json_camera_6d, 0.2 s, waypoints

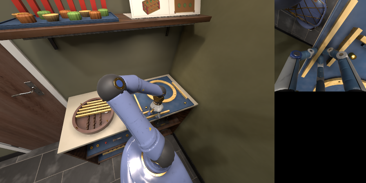R 142 180 726, 2 72 69, -32 -65 69, 14, tips 0 -17 146, 12 8 146, -12 8 145. Base. Camera 1530, 0 -69 -73
{"arm": {"position": [0.142, 0.180, 0.726], "rotation": [-0.947, 0.238, -0.214, -0.319, -0.653, 0.687], "gripper": 0.014, "thumb": [0.000, -0.017, 0.146], "index": [0.012, 0.008, 0.146], "middle": [-0.012, 0.008, 0.145]}, "base": [0.000, 0.000, 0.000]}

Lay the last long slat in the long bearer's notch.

{"arm": {"position": [0.141, 0.168, 0.713], "rotation": [-0.947, 0.238, -0.214, -0.319, -0.653, 0.687], "gripper": 0.000, "thumb": [0.000, -0.014, 0.145], "index": [0.011, 0.006, 0.145], "middle": [-0.011, 0.006, 0.145]}, "base": [0.000, 0.000, 0.000]}
